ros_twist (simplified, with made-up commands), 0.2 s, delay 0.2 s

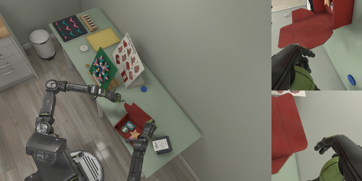R 641 -160 1166, 58 -11 -80, 59 74 33, 73, tips 15 2 125, 24 91 126, 6 90 125, -10 40 66, -21 39 59. L 625 225 1035, 86 10 -50, -9 99 4, 72, tips 15 12 123, 16 -106 124, 6 -43 74, -10 -40 66, -21 -39 60. Base. Camera 224 -346 2444, 34 34 -88, 82 -57 10

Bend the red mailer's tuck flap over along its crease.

right_twist: {linear: {x: 0.010, y: 0.127, z: 0.035}, angular: {x: 0.36, y: 0.22, z: -0.38}}
right_gripper: {position: 0.063}
right_thumb: {thumb_x: 0.000, thumb_y: 0.017, thumb_z: 0.000}
right_index: {index_x: 0.000, index_y: -0.009, index_z: 0.000}
right_middle: {middle_x: 0.000, middle_y: -0.010, middle_z: -0.001}
right_ring: {ring_x: 0.005, ring_y: 0.000, ring_z: 0.004}
right_little: {little_x: 0.000, little_y: 0.000, little_z: 0.000}
left_twist: {linear: {x: 0.000, y: 0.002, z: 0.000}, angular: {x: 0.00, y: 0.00, z: 0.00}}
left_gripper: {position: 0.072}
left_thumb: {thumb_x: 0.000, thumb_y: 0.000, thumb_z: 0.000}
left_index: {index_x: 0.000, index_y: 0.000, index_z: 0.000}
left_middle: {middle_x: 0.000, middle_y: 0.000, middle_z: 0.000}
left_ring: {ring_x: 0.000, ring_y: 0.000, ring_z: 0.000}
left_little: {little_x: 0.000, little_y: 0.000, little_z: 0.000}
cmd_vel: {linear: {x: 0.000, y: 0.000}, angular: {z: 0.00}}
